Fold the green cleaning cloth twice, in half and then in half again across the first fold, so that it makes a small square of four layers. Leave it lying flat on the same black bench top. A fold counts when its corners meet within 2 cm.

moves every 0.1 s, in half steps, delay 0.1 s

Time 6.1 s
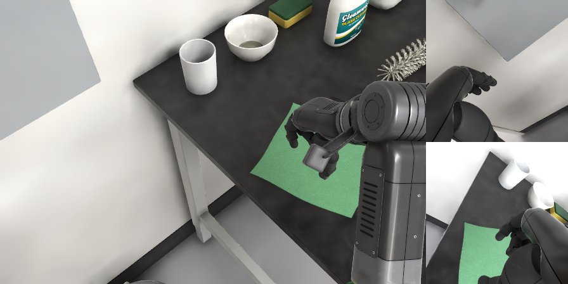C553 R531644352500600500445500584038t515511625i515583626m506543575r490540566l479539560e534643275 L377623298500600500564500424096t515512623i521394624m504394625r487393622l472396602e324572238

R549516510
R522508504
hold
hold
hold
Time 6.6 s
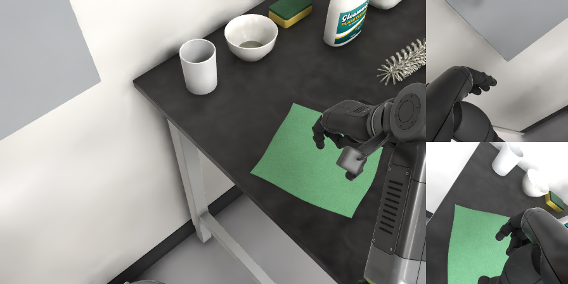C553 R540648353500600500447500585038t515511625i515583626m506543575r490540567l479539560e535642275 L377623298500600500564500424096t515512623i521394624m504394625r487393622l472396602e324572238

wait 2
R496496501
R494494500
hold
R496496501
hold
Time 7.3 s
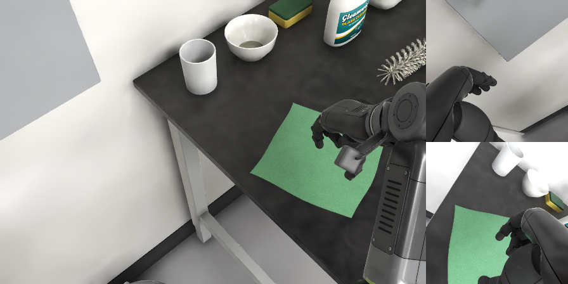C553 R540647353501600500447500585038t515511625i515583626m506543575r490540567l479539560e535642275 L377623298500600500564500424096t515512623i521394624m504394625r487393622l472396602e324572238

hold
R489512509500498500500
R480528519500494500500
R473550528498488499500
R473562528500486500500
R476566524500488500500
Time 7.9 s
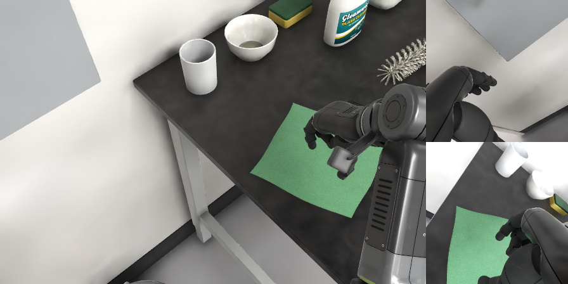C553 R537652356501600499444501583038t515511625i515583626m506543575r490540567l479539560e534643276 L377623298500600500564500424096t515512623i521394624m504394625r487393622l472396602e324572238

R482562518500490500500
R488556511500494500500
R493546504e497512491
R496534501
R496524499
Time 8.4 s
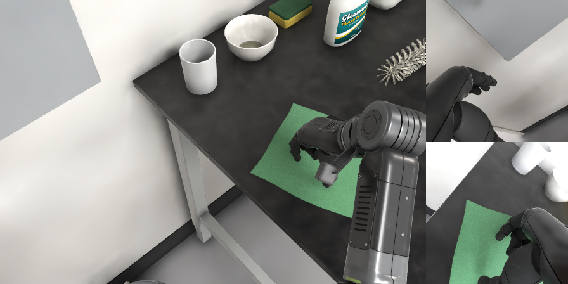C553 R534668360500600499438501578038t515511625i515583626m506544575r490540567l479539560e532648275 L377623298500600500564500424096t515512623i521394624m504394625r487393622l472396602e324572238

R498512501
hold
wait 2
R498502499
R498504499t499499499
Ri499500499
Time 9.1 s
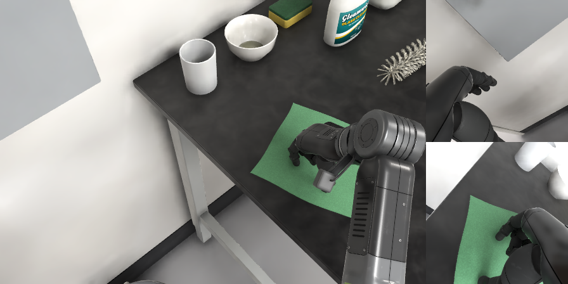C553 R533671360500600500438500579038t515510624i515583626m506544575r490540567l479539560e531649274 L376623298500600500564500424096t515512623i521394624m504394625r487393622l472396602e324572238

hold
R498504499
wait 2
R477502493500510500500t500500501i501500501
R456502485500520500500
R440502478500526500500
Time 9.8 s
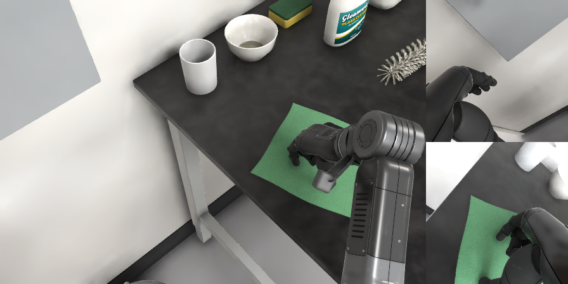C553 R532671360500600500440500580039t514509624i514583625m506544575r490540567l479539560e531649274 L377623298500600500564500424096t515512623i521394624m504394625r487393622l472396602e324572238

R434502476498528499500t501501500
R432502478500530500500t502501500
R433502478500530500500t501503500i500497500m500500499r500500499
R445504482499526502500t501507500i501492500m500500497r500500497l500500498
R455504484498520501500t501508500i500491500l500500497
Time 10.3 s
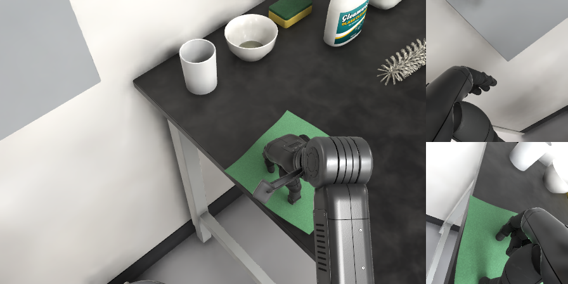C553 R518671356501600500460500592038t514510624i515583626m506544575r490540566l479539560e528656265 L376623298500600500564500424096t515512623i521394624m504394625r487393622l472396602e324572238

R472504490m500500497r500500497
Rt501505500i500496500m500500497r500500497l501500497
R494504498i501496500m500500497l500501498
Rr500501499
Rl500500501
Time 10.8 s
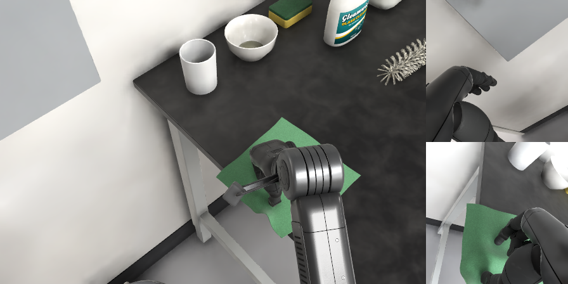C553 R512671354500600500468500595026t514518624i515574626m506544569r490540561l479540555e527657264 L377623298500600500564500424096t515512623i521394624m504394625r487393622l472396602e324572239

Rt501502500m500500501r500501501
Rm500500502
Rt501502500r500500501l500500501
Rm500500502r500500501l500500501
R497502497500502500500r500500501
R497488497507514498500r500500501l501500501
R497474497511528497500m500500501r500500501
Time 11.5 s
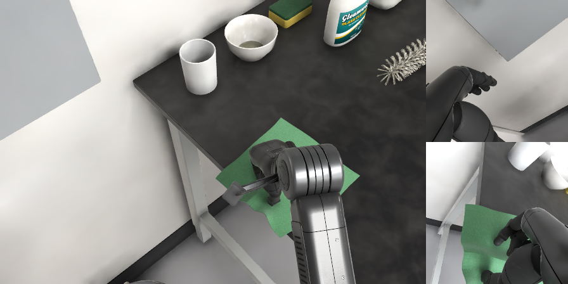C553 R512671354500600500468500595024t514519624i515573626m506543571r490541563l478539557e527658264 L377623298500600500564500424096t515512623i521394624m504394625r487393622l472396602e324572238

R493468496518536497500i500498500
R490472491518538495500t500496500i499506500m500500502r500500502l500500502
R489480488518538495500t500490500i499512500m500500502
R486482490518538495500
R484486489518538495500
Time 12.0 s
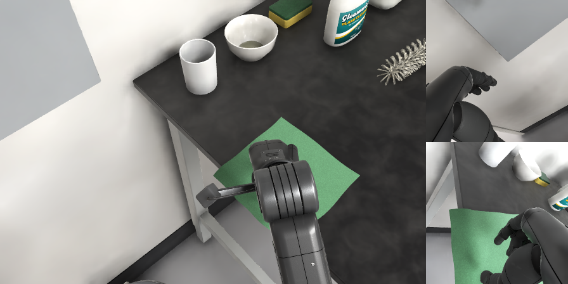C553 R511665352506599513498487599033t515514624i515580626m506543574r490541565l479539559e523663258 L376623298500600500564500424096t515512623i521394624m504394625r487393622l472396602e324572238

R483488487518538495500
R482490484516538494500
R480492484516538494500
R479496486516538494500
R479500486518538497500
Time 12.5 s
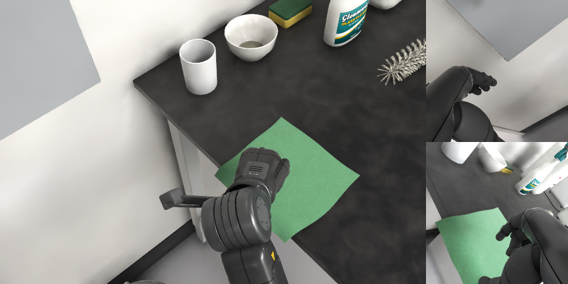C553 R508663350515596523526474593038t515510624i515583626m506543574r490541566l479539559e518669257 L377623298500600500564500424096t515512623i521394624m504394625r487393622l472396602e324572238

R481504486518538497500
R481506486518538495500
R483510489516538494500
R484514489516536494500
R488518492516536494500e464522502
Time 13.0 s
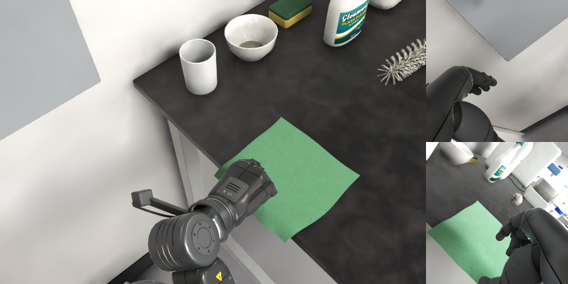C553 R504664347528591531554458573038t515510624i515583626m506543574r490541566l479539559e506677257 L376623298500600500564500424096t515512623i521394624m504394625r487393622l472396602e324572239

R490526493519536493500e464522496
R495540496521524485500e475512465
R500552500523512480500e488504440
R514546510516502482500
R525528522509500490500
